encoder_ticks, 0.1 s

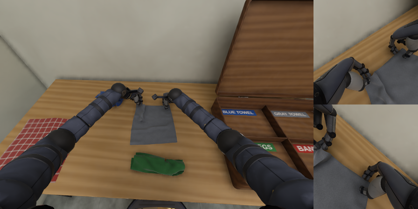R joints 45 9 -51 60 21 -56 37, 665 -57 16, -4 6 -100, 100 9 -3, 23, tips 15 28 125, 24 66 125, 6 67 125, -10 40 66, -22 39 59. L joints 46 21 -50 67 44 -55 25, 656 109 48, -11 -21 -97, -98 18 7, 0, tips 16 -41 123, 24 -54 125, 6 -54 124, -10 -43 56, -22 -41 51. Torso joints 764. Base. Head 0 50. Camera 127 0 671, 64 0 -77, 0 -100 0
2561,2153,1469,2727,2289,1407,2470,23,15,28,125,24,66,125,6,67,125,-10,40,66,-22,39,59,2571,2290,1482,2809,2552,1426,2337,0,16,-41,123,24,-54,125,6,-54,124,-10,-43,56,-22,-41,51,764,0,0,2048,2048,2617

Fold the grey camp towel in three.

2562,2151,1470,2722,2292,1407,2468,19,15,33,124,23,64,125,6,65,125,-10,41,65,-21,39,59,2572,2290,1482,2809,2552,1426,2337,0,16,-50,120,22,-50,124,6,-50,123,-10,-43,56,-22,-41,51,764,0,0,2048,2048,2619
